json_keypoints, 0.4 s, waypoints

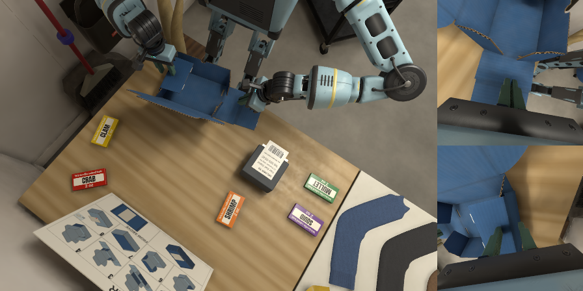R 347 -112 893, -2 18 -98, 15 -97 -19, 35. L 295 165 843, 8 -51 -86, -99 -15 -1, 3. Base. Camera 742 265 1766, -27 -10 -96, -48 88 4
{"right": {"points": [349.5, -134.3, 1010.6, 342.4, -85.8, 897.7, 350.7, -138.8, 887.7]}, "left": {"points": [284.7, 225.6, 945.7, 283.4, 162.8, 842.7, 306.3, 166.4, 842.9]}, "base": [0.0, 0.0, 0.000]}

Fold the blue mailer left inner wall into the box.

{"right": {"points": [349.9, -135.1, 1005.0, 342.5, -88.4, 891.5, 350.6, -141.0, 882.2]}, "left": {"points": [246.7, 297.7, 935.7, 245.1, 224.0, 840.1, 271.4, 228.1, 840.2]}, "base": [0.1, 0.1, 0.000]}
